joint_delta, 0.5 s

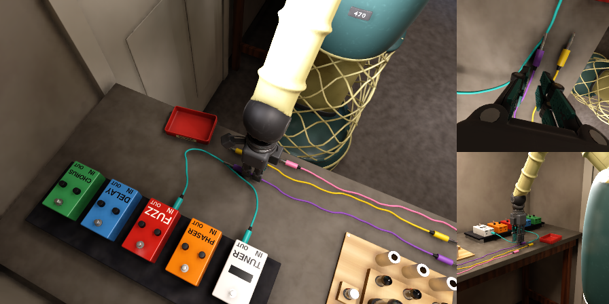R joints 141 -14 1 109 19 -33 86, 702 -116 907, 0 0 -100, -100 4 0, 23. Torso joints 606. Camera 1002 -72 1575, -42 -17 -89, -39 92 1

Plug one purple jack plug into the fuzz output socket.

R490493504496506506507503
